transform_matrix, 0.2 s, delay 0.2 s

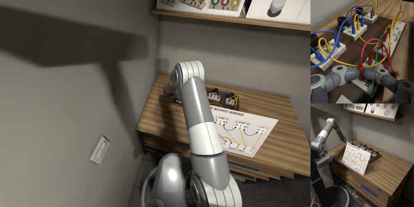R 677 25 67, 33 -76 -55, -92 -39 -1, 4, tips 0 -17 158, 30 123 159, 0 11 159, -30 126 156. Base. Head 16 55. Camera 9 177 876, 55 16 -82, 27 -96 0
matrix: 0.214 -0.919 0.331 0.677 -0.511 -0.394 -0.764 0.025 0.832 -0.005 -0.554 0.067; gripper: 0.004; thumb: 0.000 -0.017 0.158; index: 0.030 0.123 0.159; middle: 0.000 0.011 0.159; ring: -0.030 0.126 0.156
base: 0.000 0.000 0.000
head: 0.276 0.961

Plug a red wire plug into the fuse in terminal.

matrix: 0.269 -0.919 0.287 0.673 -0.622 -0.393 -0.677 0.032 0.735 0.004 -0.678 0.063; gripper: 0.000; thumb: 0.000 -0.008 0.153; index: 0.030 0.125 0.157; middle: 0.000 -0.002 0.152
head: 0.274 0.961
